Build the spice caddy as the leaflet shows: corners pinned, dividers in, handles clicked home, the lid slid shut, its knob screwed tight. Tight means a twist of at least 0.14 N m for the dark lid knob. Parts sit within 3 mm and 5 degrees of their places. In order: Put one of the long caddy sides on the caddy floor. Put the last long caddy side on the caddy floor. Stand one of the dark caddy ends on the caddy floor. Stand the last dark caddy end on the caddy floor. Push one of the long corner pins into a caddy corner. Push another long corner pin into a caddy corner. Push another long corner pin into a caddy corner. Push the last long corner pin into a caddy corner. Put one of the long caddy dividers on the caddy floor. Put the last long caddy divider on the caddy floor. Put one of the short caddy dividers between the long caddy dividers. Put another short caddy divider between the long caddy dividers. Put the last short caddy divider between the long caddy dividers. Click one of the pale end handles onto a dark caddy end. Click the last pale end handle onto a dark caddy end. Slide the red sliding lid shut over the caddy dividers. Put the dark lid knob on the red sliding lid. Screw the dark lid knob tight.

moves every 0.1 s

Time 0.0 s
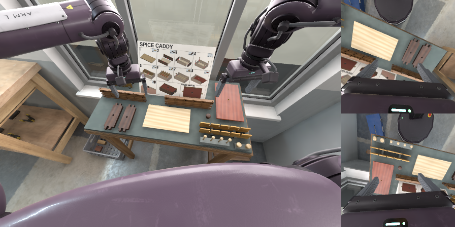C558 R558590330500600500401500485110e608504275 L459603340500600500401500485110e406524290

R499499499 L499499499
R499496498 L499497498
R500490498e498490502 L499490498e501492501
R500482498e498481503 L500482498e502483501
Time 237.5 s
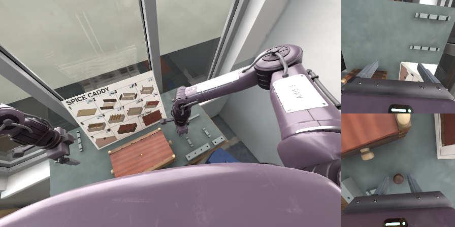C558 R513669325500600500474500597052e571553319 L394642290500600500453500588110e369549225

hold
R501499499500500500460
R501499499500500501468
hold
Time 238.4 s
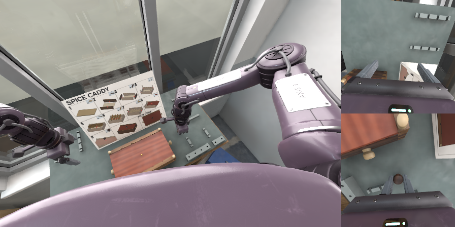C558 R513665325499600500474500597026e572552319 L394642290500600500453500588110e369549225

R498467496500498500500
R493459493500494500500
R483459486500488500500
R472465478500481500500
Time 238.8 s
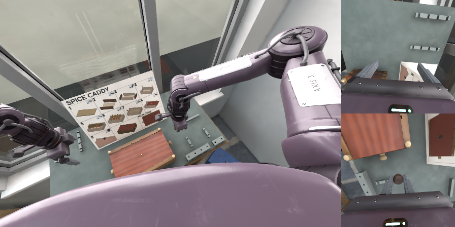C558 R506649321499600500461499592026e572543319 L394641290500600500453500588110e369549225

R461476471500475499500
R455486466500471499500
R453492463499468500500
R452494462499468501500
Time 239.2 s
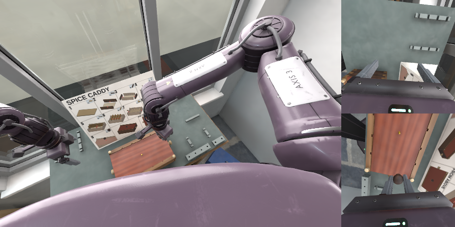C558 R486643306500600499424501564026e553539320 L394642290500600500453500588110e369549225

R453495463500469501500
R456496466500471501500
R466503473500477500500
R477510482500484500500
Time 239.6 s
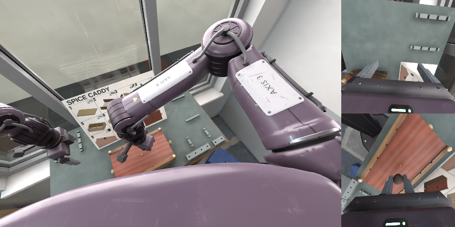C558 R469643293501600499404501530026e531539317 L394642290500600500453500588110e369549225

R489514491500492501500
R498514497500498501500
R502509499
hold
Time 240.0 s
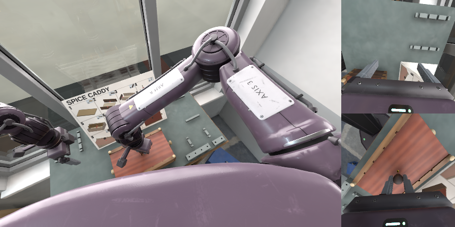C558 R467648292500600499403500525026e527542315 L394642290500600500453500588110e369549225

hold
hold
hold
hold
hold
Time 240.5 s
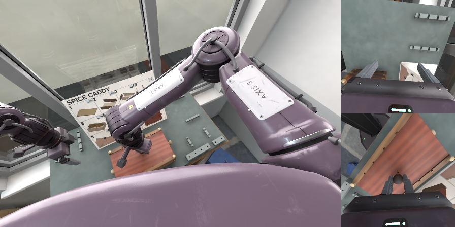C558 R467648291500600499403500525026e527542315 L394642290500600500453500588110e369549225

R500500496
R499500493
R499500492
R499500493
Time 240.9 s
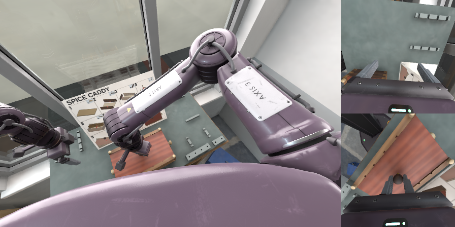C558 R466649289500600499403500525026e525542315 L394642290500600500453500588110e369549225

R500502495
R501503498
R501504500
R501505500
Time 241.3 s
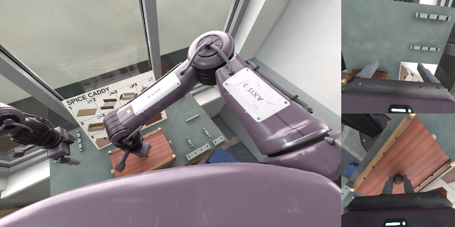C558 R466650288500600499403500526026e525544314 L394642290500600500453500588110e369549225

R501504499
R501503499
hold
R501502499
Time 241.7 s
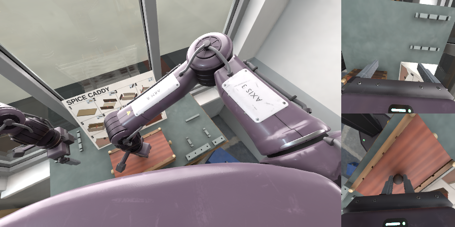C558 R465651289500600500403500525026e524544314 L394642290500600500453500588110e369549225

hold
hold
R502500499500523500500
R502500499500546500500
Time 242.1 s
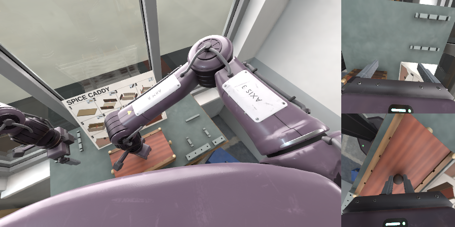C558 R466651289500600500408500539026e525546315 L394642290500600500453500588110e369549225

R501500499500554500500
R501499499500555500500
R501499499500554500500
R501499499500554500500
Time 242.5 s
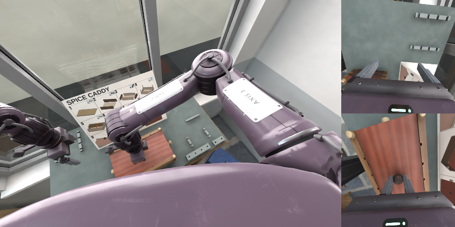C558 R466651288500600500478500597026e528554315 L394642290500600500453500588110e369549225

R501499499500554500500e502507500
R501499499500554500500e500500500
R501499499500554500500e500500500
R501499499500554500500e500500500
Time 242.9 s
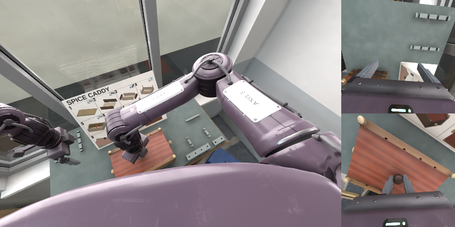C558 R466652288500600500557500582026e529556315 L394642290500600500453500588110e369549225

R501499499500554500500e499497500
R501499499500554500500e500501500
R501499499500554500500e500500500
R501499499500555500500e497498499
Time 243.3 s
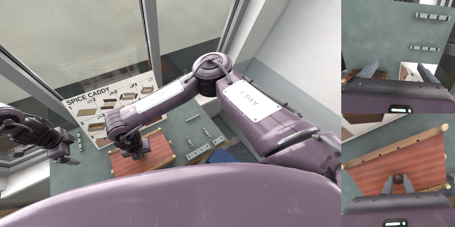C558 R466651288500600500599500512026e529556315 L394641290500600500453500588110e369549225

R501499499500554500500e497498499
R501499499500554500500e501503500
R501499499500554500500e500500500
R501499499500554500500e500500500
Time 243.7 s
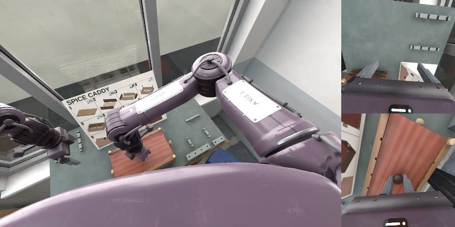C558 R466652289500600500576500435026e528556315 L394642290500600500453500588110e369549225

R501499499500554500500e500500500
R501499499500555500500e499497500
R502499499500554500500e500500500
R502499499500554500500e500500500
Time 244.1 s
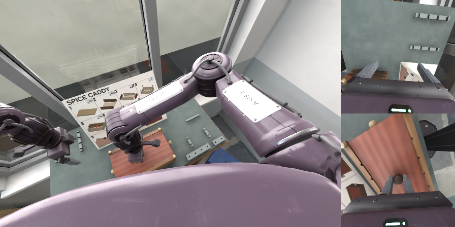C558 R466652288500600500502500400026e528556315 L394642290500600500453500588110e369549225

R501499499500555500500e500500500
R501499499500554500500
R501499499500554500500
R501499499500550500514e502510499
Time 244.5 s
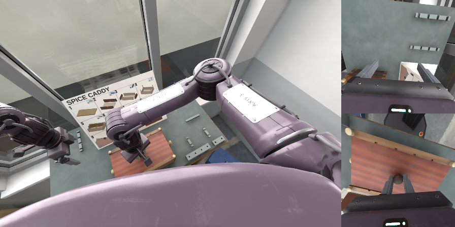C558 R466652288500600500427500432026e530560315 L394642290500600500453500588110e369549225

R501499499500531500511
R501499499500511500500
hold
hold
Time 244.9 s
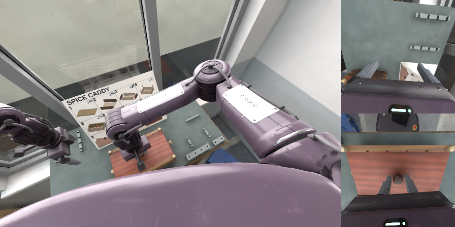C558 R466652288500600499416500446037e530561315 L394642290500600500453500588110e369549225

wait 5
L502499499
hold
L502499499
hold
hold
R502499499500476500500e495490500
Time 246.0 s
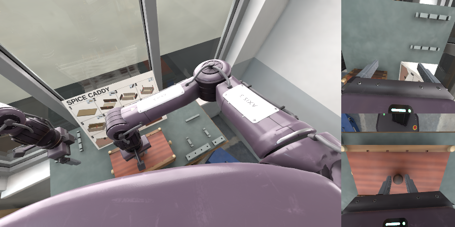C558 R466652288500600499416500446037e530561315 L395642290500600500453500588110e369549225

R502499499500453500500
R501499499500446500500
R501499499500446500500e493482499
R501500499500446500500
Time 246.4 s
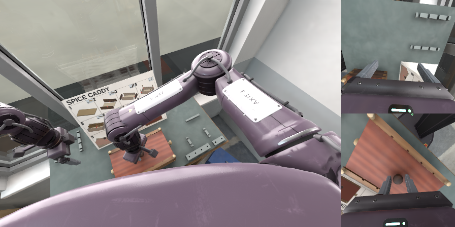C558 R466651288501600500478500402037e527553315 L395641290500600500453500588110e369549225

R501500499500446500500
R502499499500445500500e490481495
R502499500500445500500
R501499499500446500500
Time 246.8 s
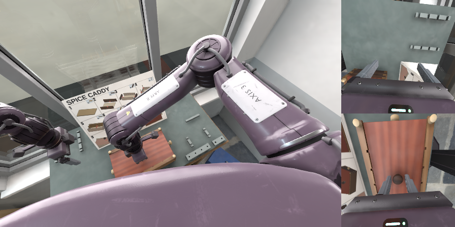C558 R466651289501600500550500413037e524544314 L395641290500600500453500588110e369549225

R501499499500446501500
R501499500500446501500e499493499
R501500499500446500500e501502501
R501500499500446500500e501502501
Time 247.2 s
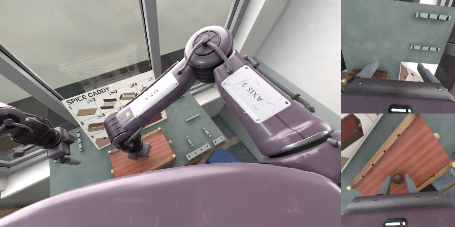C558 R466651289500600500599500489037e523541313 L395641290500600500453500588110e369549225

R501499499500446500500e498498499
R501499499501445500500e498499499
R501499499500445501500e499500499
R502500499500446500500e500500500
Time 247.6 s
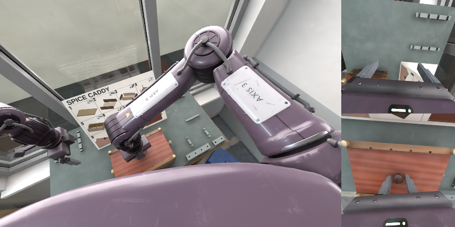C558 R466651288499600500574500567037e523540313 L395642290500600500453500588110e369549225

R502499500500446500500e500501500
R501499499500445500500e501500501
R501500499500446501500e500501500
R501500499500446500500e498500499
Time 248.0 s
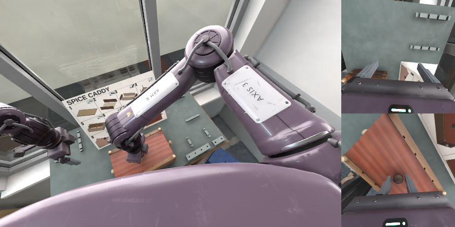C558 R466652289499600500510500600037e523541313 L395642290500600500453500588110e369549225

R502499499500445500500e497499498
R501499499500445500500e500500500
R501500499500446500500e498501499
R501500499500446500500e499499500
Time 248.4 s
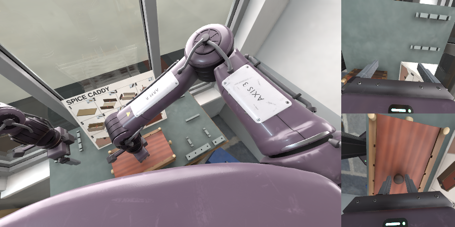C558 R466651288500600499425500566037e522540313 L395641290500600500453500588110e369549225

R502499499500445501500e500502500
R502499499500446500500
R501499500500450500463e493489495
R501499500500469500500
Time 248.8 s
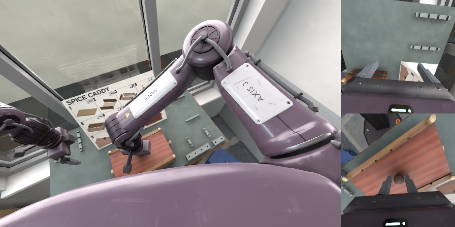C558 R466651288500600499400500490037e521537312 L395642290500600500453500588110e369549225

R501500499500490500500
hold
hold
hold
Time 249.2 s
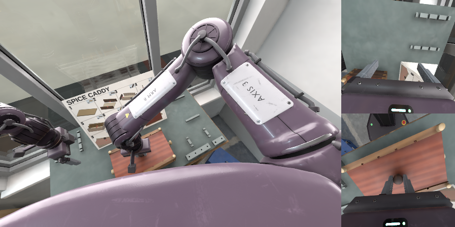C558 R466652289500600499402500481027e521537312 L395642290500600500453500588110e369549225

R502499499500504500500
R502499499500523500500
R501499499500544500500
R501499500500553500500
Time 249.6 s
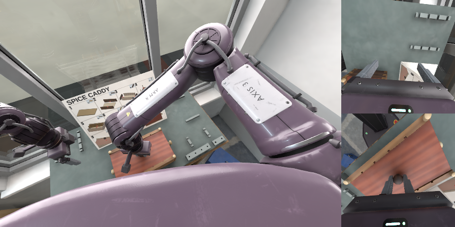C558 R466652289500600499401500517026e523540313 L395642290500600500453500588110e369549225

R501499499500554500500
R501499499500554500500
R501499499501554500500
R501499499501555500500
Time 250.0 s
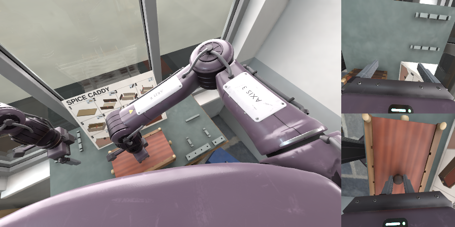C558 R466652288500600499438500578026e527549315 L395641290500600500453500588110e369549225

R501499499500555500500
R501499499500554500500
R501499499500554500500e502508500
R501499499500554500500e501503500
